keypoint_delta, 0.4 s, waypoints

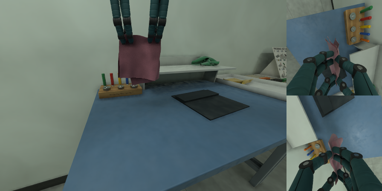R 33 -43 335, -7 97 22, 1 22 -97, 0, tips 0 -13 145, 12 2 145, -12 4 146. L -48 -41 330, 7 97 23, 0 -23 97, 0, tips 0 9 145, 12 -8 147, -12 -7 147. Base. Head 0 24. Camera 1067, 0 41 91, 100 0 0

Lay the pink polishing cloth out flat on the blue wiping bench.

R499443488501497508501498509t500513494i500491496m500490495 L502442489497498506497499506t500485493i500512495m500512494 B500500500 E500501
